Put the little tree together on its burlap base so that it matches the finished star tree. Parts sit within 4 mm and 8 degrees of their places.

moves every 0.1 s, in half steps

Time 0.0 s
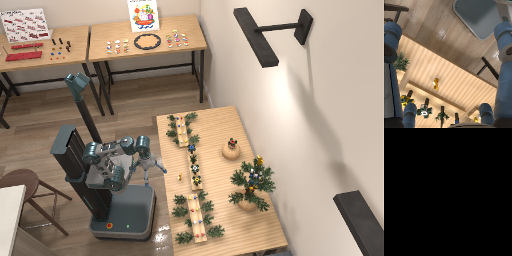C551 R435851455500600500505500600161t500407658i593500658m500593658r407500658e366806455

Rt500501500i499500500m500499500r501500500
R500498500t500512500i488500500m500488500r512500500
R500494500
Rt500511499i489500499m500489499r511500499
Rt500510499i490500499m500490499r510500499
Rt500511500i489500500m500489500r511500500
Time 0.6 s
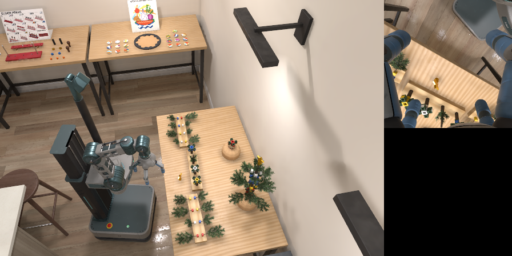C551 R435850455500600500505500600139t500422657i579500657m500579657r421500657e366806455

Rt500513500i488500500m500488500r512500500
Rt500513500i488500500m500488500r512500500
Rt500512500i488500500m500488500r512500500
Rt500512500i488500500m500488500r512500500
Rt500512500i488500500m500488500r512500500
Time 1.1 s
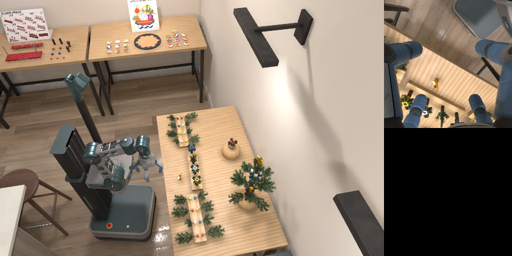C551 R435850455500600500505500600102t500441657i562500658m500562658r438500658e366806455

Rt500512500i488500500m500488500r512500500
Rt500512500i488500500m500488500r512500500
Rt500512500i488500500m500488500r512500500
R500496500t500512500i488500500m500488500r512500500
R500484500t500512500i488500500m500488500r512500500e500484500
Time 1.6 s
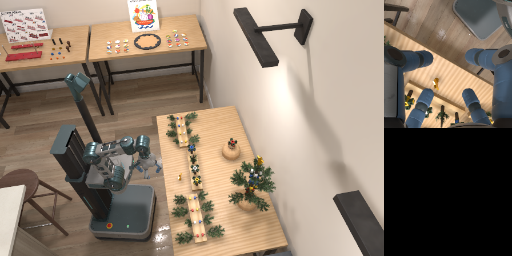C551 R435850455500600500505500600066t500460657i545500658m500545658r455500658e366806455

R500468500t500510500i487500500m500487500r513500500e500466500
R500454500t500505500i489500500m500489500r511500500e502456500
R500448500t500503500i494500500m500494500r506500500e504456500
R500450500t500503500i496500499m500496499r504500499e502458500
R500456500t500510497i487500495m500487495r513500495e500458500
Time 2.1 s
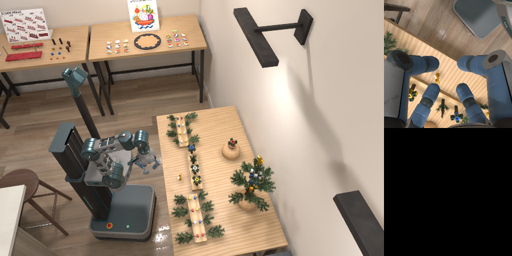C551 R435838455500600500505500600043t500470657i531500658m500531658r469500658e367795455

R500468500t500501500i498500500m500498500r502500500e498458500
R500484500e496470500
hold
hold
Rt500499500
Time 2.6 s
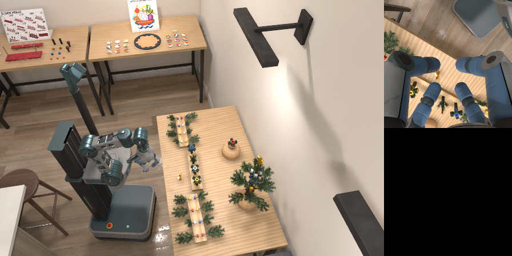C551 R435834455500600500505500600039t500471657i529500657m500529657r471500657e366789455

hold
B500500499
B505500491
B515500475
B525499457
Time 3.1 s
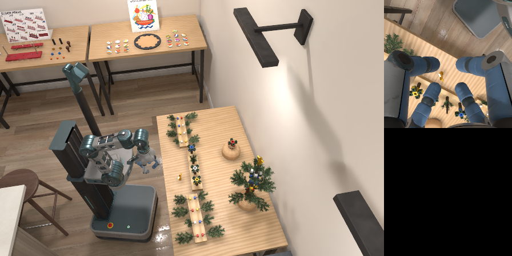C551 R437834450500600500510500600040t500471657i529500657m500529657r471500657e368789455

R504502498 B532498444
R500500496 B535498440
B533498445
B527499455
B518499471
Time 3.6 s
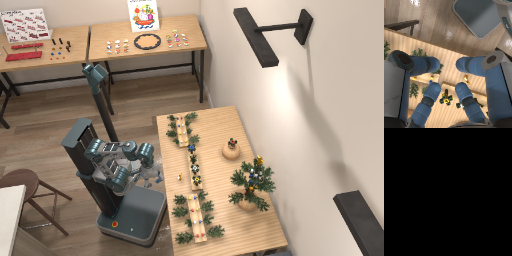C551 R444834430500600500530500595040t500470657i529500657m500529657r471500657e376789448

R498498502 B510500489
R500498504 B512500500
B524500502
R506502499 B534500500
B533500500
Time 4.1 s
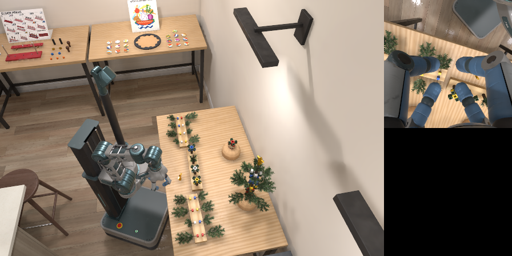C551 R455834426500600500531500595040t500470657i529500657m500529657r471500657e386789445

B521500500
B509500505
B509500518
B516500537
B522501552
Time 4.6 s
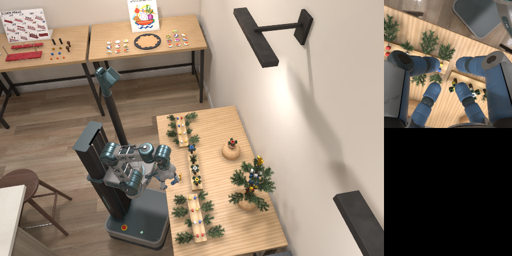C551 R467834429500600500524500597040t500470657i529500657m500529657r471500657e397789443

R504502502 B525501558
B523501553
B518501541
B511500523
hold
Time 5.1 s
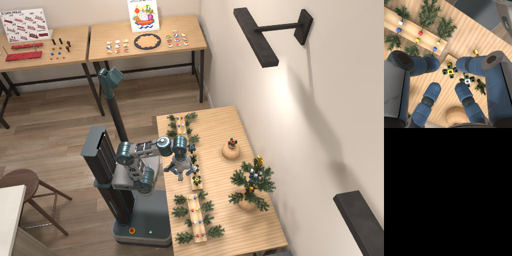C551 R484834441500600500508500600040t500470657i529500657m500529657r471500657e414789443

R498498498
R498498498
hold
hold
hold
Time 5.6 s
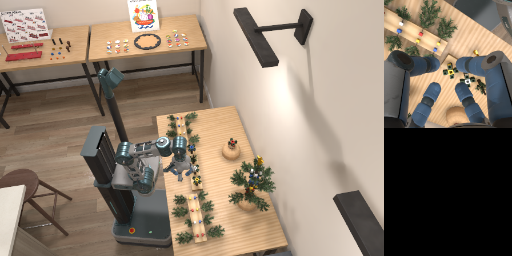C551 R483834440500600500509500600040t500470657i529500657m500529657r471500657e414789443

R517494507500492500500t500496500i504500500m500504500r496500500
R539492515500484500500
R570500526500472500500t500497500
R593510536500460500500
R608516545500454500500
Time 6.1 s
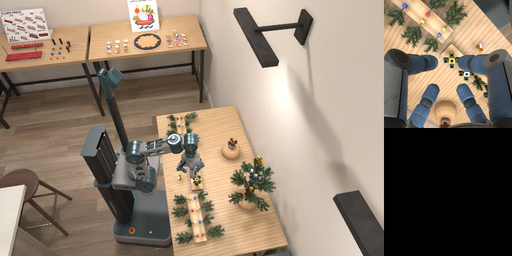C551 R499834446500600500485500599047t500467657i533500658m500533658r467500658e427788444

R611520553500454500500
R610526563500458498500
R608530569500462498500
R606532573500468498500
R605534578500474498500
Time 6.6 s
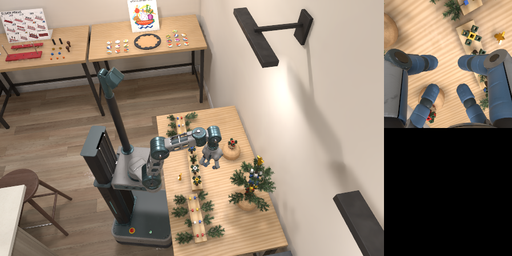C551 R528841464499600500452499588047t500467657i533500658m500533658r467500658e456791452

R598536586500478498500
R592540593500478498500
R581540600500478498500
R571538604500478498500
R563536607502480496500
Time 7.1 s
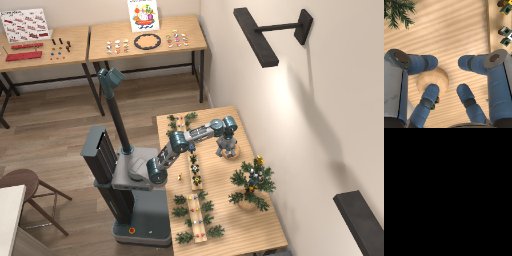C551 R548851487499600500437499577047t500467657i533500658m500533658r467500658e481799468

R558538612502480498500
R552540614500480498500e564550575
R548544616500480498500
R541546609500482498500
R535546601500484498500
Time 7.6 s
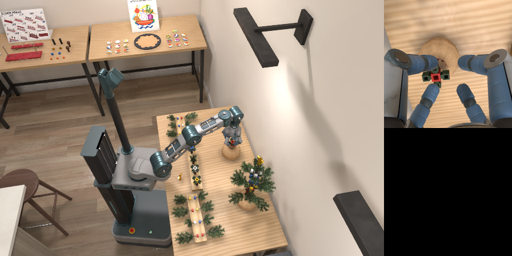C551 R563863519499600500423499564047t500467657i533500658m500533658r467500658e497812489

R525542578500488498500
R516532551502492498500
R508516521
R502504506
hold
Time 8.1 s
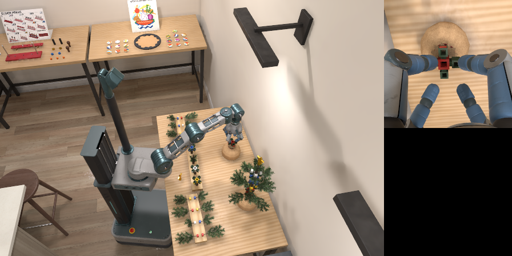C551 R566869528500600500420500560047t500467657i533500658m500533658r467500658e502818498

hold
hold
R506518498500498500500
R512536497500496500500
R512546499e500498504
R508546501500498500500e499492508
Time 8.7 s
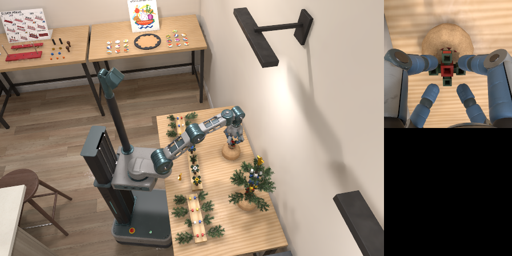C551 R568875528500600500419500558047t500467657i533500658m500533658r467500658e502818498

R504536504e498496502
R502526500e500504496
R502514500
hold
hold
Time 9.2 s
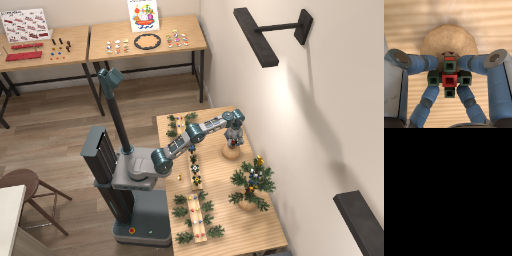C551 R568881528500600500418500558047t500467657i533500658m500533658r467500658e503819499

hold
R498498498500498500500
R496498498
R496498500
hold
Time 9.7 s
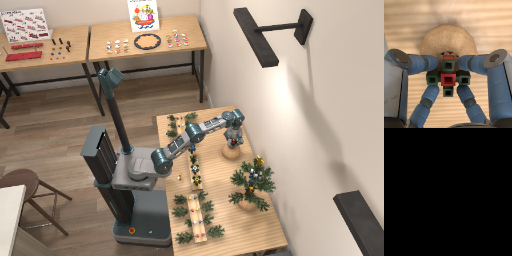C551 R568881528500600500418500557047t500467657i533500658m500533658r467500658e502818498

hold
Rt500505500i495500500m500495500r505500500
hold
Rt500505500i495500500m500495500r505500500
Rt500505500i495500500m500495500r505500500
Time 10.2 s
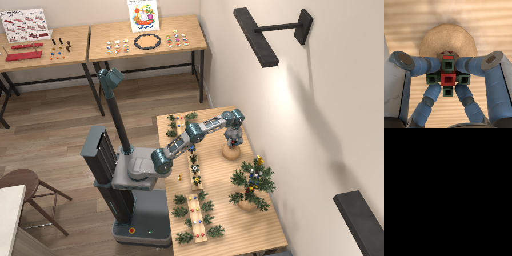C551 R568881528500600500418500557037t500472657i528500658m500528658r472500658e502818498

Rt500505500i495500500m500495500r505500500
Rt500505500i495500500m500495500r505500500
Rt500505500i495500500m500495500r505500500
Rt500503500i495500500m500495500r505500500
Rt500503499i495500498m500495498r505500498
R500496500t500509495i485500493m500485493r514500493
R500492500t500516492i477500487m500477487r523500487
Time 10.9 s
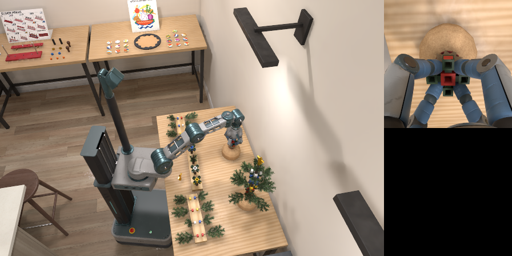C551 R568881528500600500418500557027t500477658i523500658m500523658r477500658e502818499

R498486500t500517491i474500485m500474485r525500485
R498480498i475500486m500475486r524500486
R498474498
R500470498
R500472500
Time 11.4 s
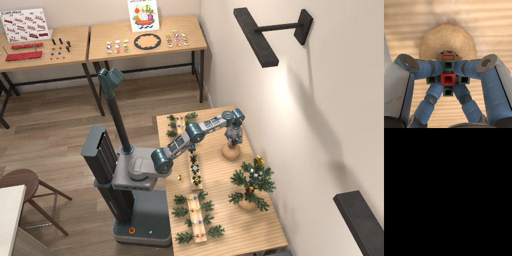C551 R568879528499600500418499557024t500479657i522500657m500522657r479500657e502818499

R498468500
hold
hold
R477488494500500498500
R459490489
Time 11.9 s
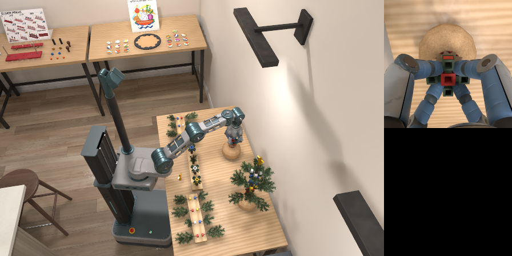C551 R566877528500600500418500557024t500479657i522500657m500522657r479500657e500816498

R457496490
R469504495
R486506499
R496500500
R498498500
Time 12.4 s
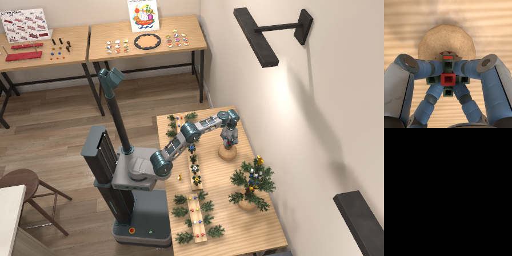C551 R560880527500600500418500557024t500479657i522500657m500522657r479500657e496811494

R498498498
R498502500
R498504500
hold
hold
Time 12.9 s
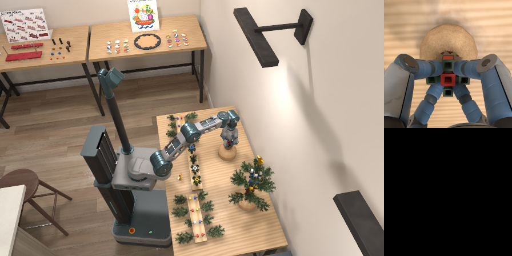C551 R561881527501600500418500557024t500479657i521500657m500521657r479500657e496812494

R500490500500500500500
hold
hold
hold
R498488500500500500500
hold
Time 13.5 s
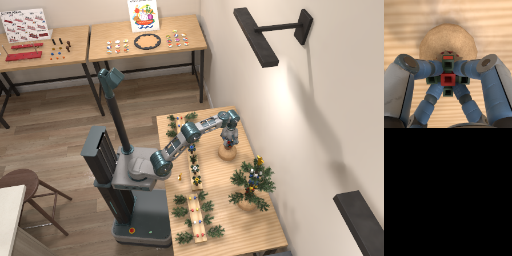C551 R561881527500600500418500557024t500479657i522500657m500522657r479500657e496812494

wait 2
R498498500t500511494i483500491m500483491r517500491
Rt500503499i495500498m500495498r505500498
R498498500t500499500i501500500m500501500r499500500
Rt500497500i503500500m500503500r497500500
Rt500495500i505500500m500506500r495500500
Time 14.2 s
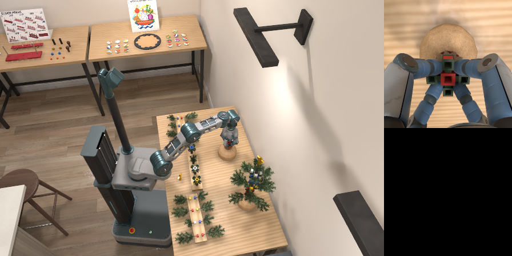C551 R561881527500600500418500557028t500476657i524500658m500524657r476500657e496812494

Rt500490500i511500500m500511500r489500500
Rt500490500
Rt500494500i506500500m500505500r494500500
Rt500499500
hold
hold
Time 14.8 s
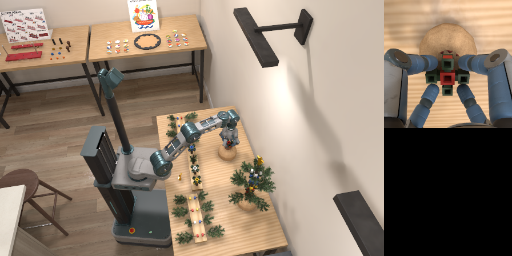C551 R560881527500600500418500557048t500467657i533500658m500533658r467500657e496812494

R500496500
R500490500
R500482500
R500478500
R498474502
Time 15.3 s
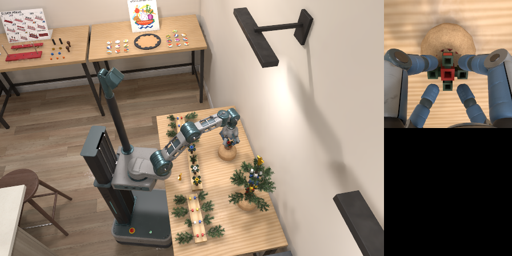C551 R561877527500600500418500557047t500467657i533500658m500533658r467500657e496811495

R498474502
R498484500
hold
R500500500
hold
R498498498t500506500i493500500m500493500r507500500
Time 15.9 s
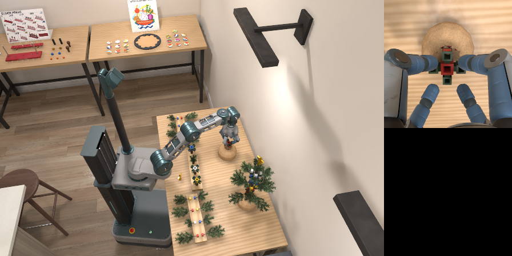C551 R560874528500600500418500557047t500467657i533500658m500533657r467500657e495811495

R489490485t500511500i488500500m500488500r512500500
R473482466t500508500i491500500m500492500r508500500
R447480440t500504498i492500497m500492497r508500497
R429482420500502500500t500503500i497500500m500497500r503500500
R420486404500506500500t500505498i491500496m500491496r509500496
